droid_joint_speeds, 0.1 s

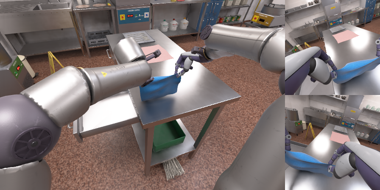R joints 10 10 91 4 38 -5, 516 -378 1059, 7 34 -94, 99 -15 2, 0, tips 18 43 135, 23 59 135, 5 32 79, -11 28 71. L joints -50 43 82 -49 41 87, 530 -197 1060, 1 -33 -94, -100 -5 0, 0, tips 17 -40 136, 23 -56 136, 5 -32 79, -11 -28 70. Camera 48 -28 1449, 68 -24 -69, -34 -94 0

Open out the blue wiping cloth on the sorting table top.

[-0.02, -0.42, 0.22, 0.00, 0.22, -0.06, 1.00, 0.000, 0.000, 0.000, 0.000, 0.000, 0.000, 0.000, 0.000, 0.000, 0.000, 0.000, 0.000, -0.26, -0.30, 0.25, 0.05, 0.22, 0.07, 1.00, 0.000, 0.000, 0.000, 0.000, 0.000, 0.000, 0.000, 0.000, 0.000, 0.000, 0.000, 0.000]
